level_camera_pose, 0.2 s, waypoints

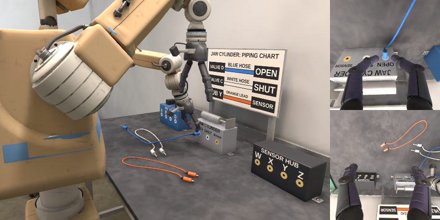R 90 136 740, 0 100 0, -48 0 88, 126, tips 0 -74 146, 0 74 147. L 127 346 1026, 36 91 21, -50 0 87, 28, tips 0 23 145, 0 -22 146. Base. Camera 426, 0 25 97, 100 -1 0
R523534435500600500452500588126t500500500i500500500 L532586506536591521450500587028t500500500i500500500 B500500500

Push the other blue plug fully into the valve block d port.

L530584506536591521450499587029
